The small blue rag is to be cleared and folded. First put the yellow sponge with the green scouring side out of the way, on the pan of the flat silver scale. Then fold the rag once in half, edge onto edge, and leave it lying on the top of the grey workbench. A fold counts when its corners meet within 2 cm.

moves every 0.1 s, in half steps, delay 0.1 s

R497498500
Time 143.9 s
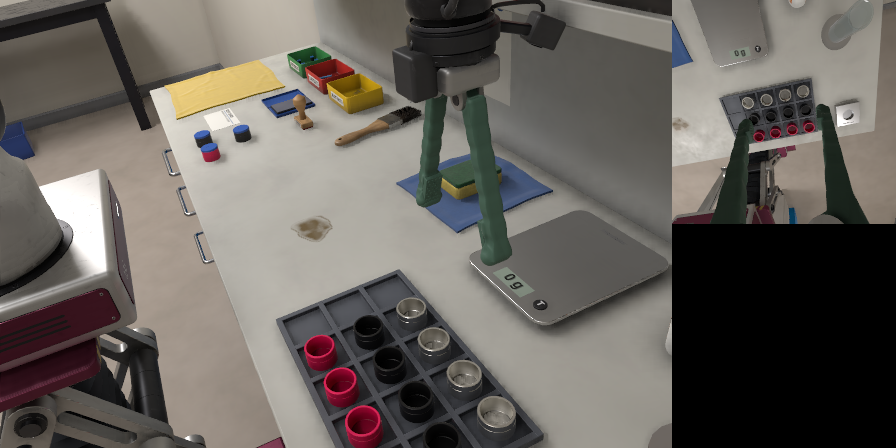C534 R516577354500600500538500407096e442459367

R498500504501500499500
R497506514502500496500
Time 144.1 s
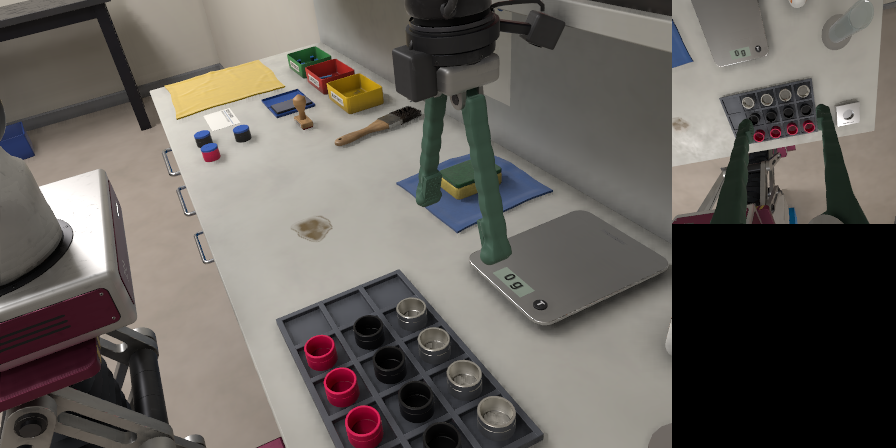C534 R516577354500600500538500407096e443459367

R500514533502500493500
R503520554505500490500
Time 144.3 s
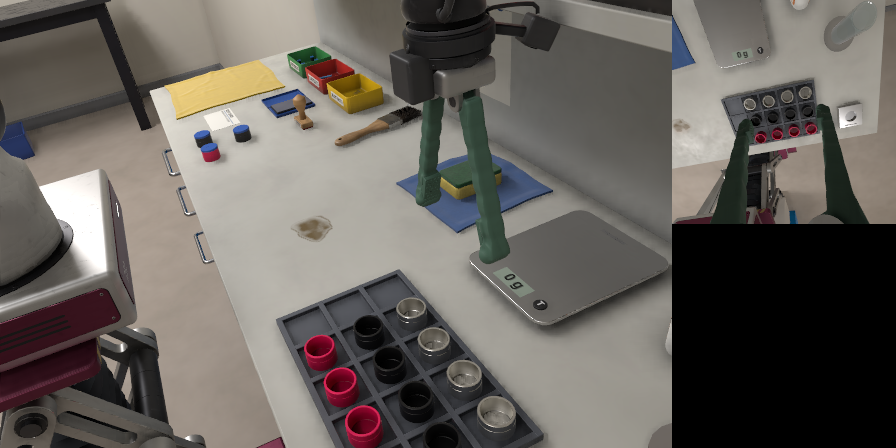C534 R516579358503600501538500407096e442459368

R504528572505500487500
R506534587506500483500
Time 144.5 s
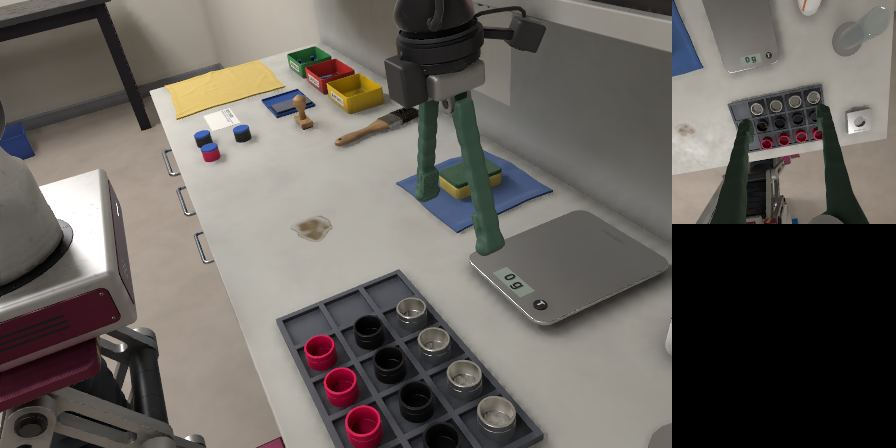C534 R517581363506600502538500407096e442459369

R507538597508500482500
R506538595508500482500
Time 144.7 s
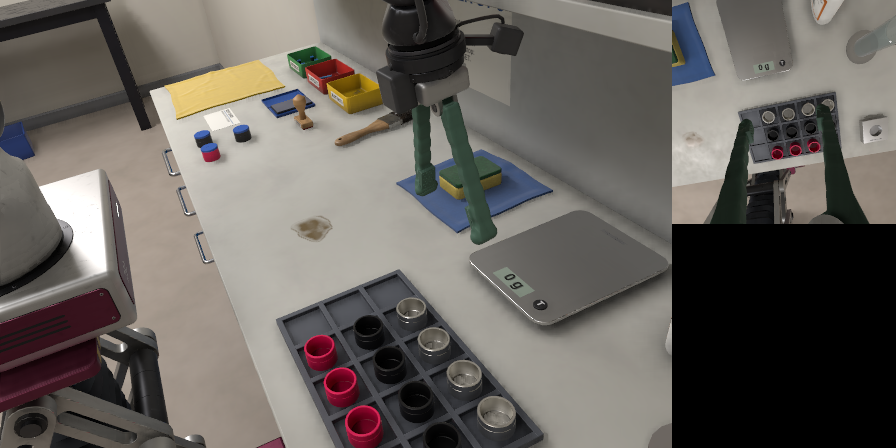C534 R518587377514599505538500407096e443459373

R507538594508500482500
R508538598508498479500
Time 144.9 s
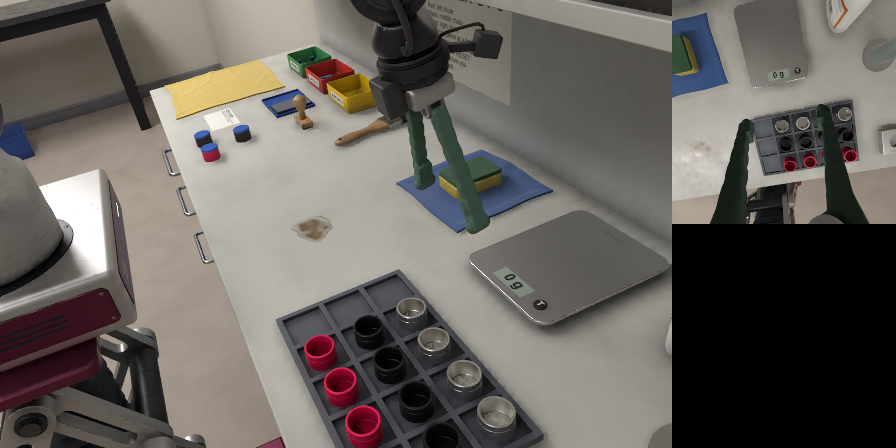C534 R519591387520598508538500407096e444460377

R508536598508498479500
R508534598509500478500
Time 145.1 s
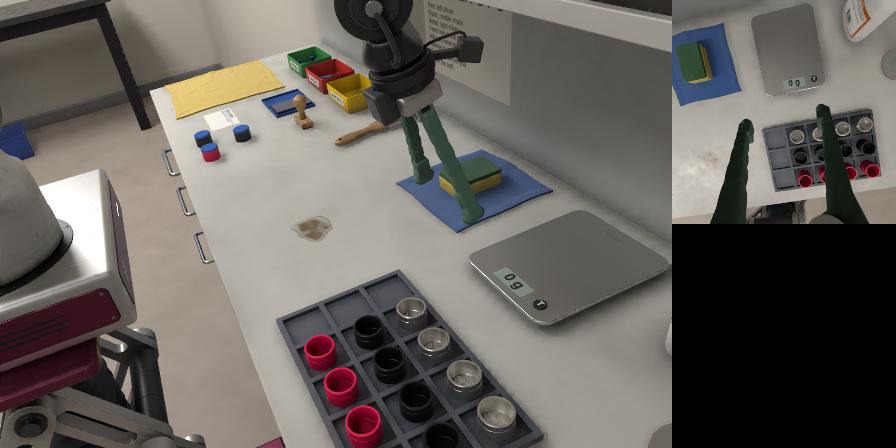C534 R520594396526596510538499408096e445461379

R510534597509500478500
R513530597509498478500
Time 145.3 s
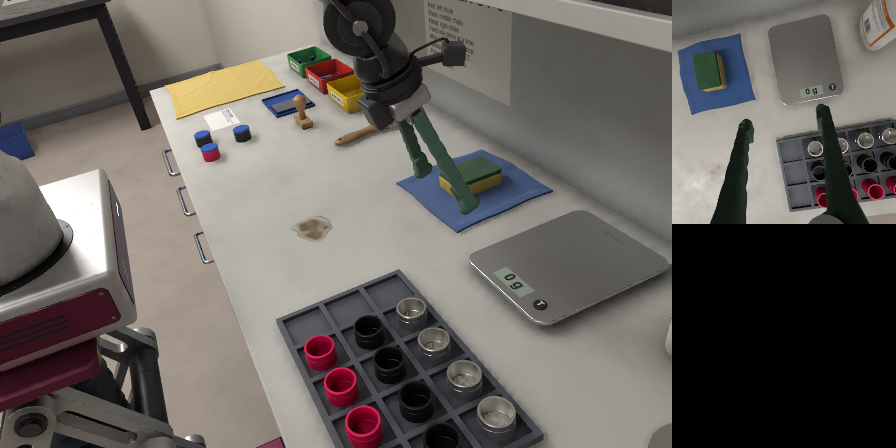C534 R521599409535593514538499408096e448464385

R516528597509500481500
R516528597506500486500
